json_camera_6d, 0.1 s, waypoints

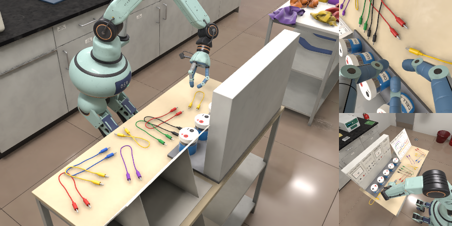R 114 -132 1607, -25 97 -7, 56 20 80, 25, tips 0 -20 147, 18 10 147, -18 10 147. Base. Camera 984, 2 -79 -61
{"arm": {"position": [0.114, -0.132, 1.607], "rotation": [-0.785, -0.166, 0.597, 0.565, 0.203, 0.800], "gripper": 0.025, "thumb": [0.000, -0.020, 0.147], "index": [0.018, 0.010, 0.147], "middle": [-0.018, 0.010, 0.147]}, "base": [0.000, 0.000, 0.000]}

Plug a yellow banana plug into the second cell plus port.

{"arm": {"position": [0.107, -0.120, 1.614], "rotation": [-0.917, -0.193, 0.349, 0.310, 0.208, 0.928], "gripper": 0.025, "thumb": [0.000, -0.020, 0.147], "index": [0.018, 0.010, 0.147], "middle": [-0.018, 0.010, 0.147]}, "base": [-0.001, 0.000, 0.000]}
